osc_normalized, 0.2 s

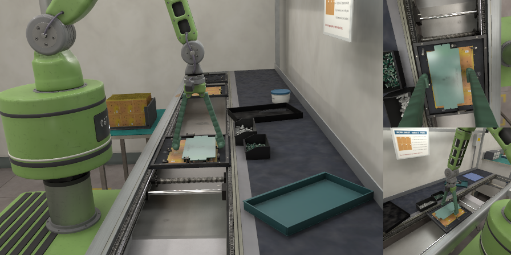R 517 22 20, 0 0 -100, -100 -2 0, 132. Camera 627 -1291 479, -9 95 -29, 99 8 -7

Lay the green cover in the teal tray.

[0.005, -0.002, -0.043, 0.000, 0.000, 0.000, -0.89]
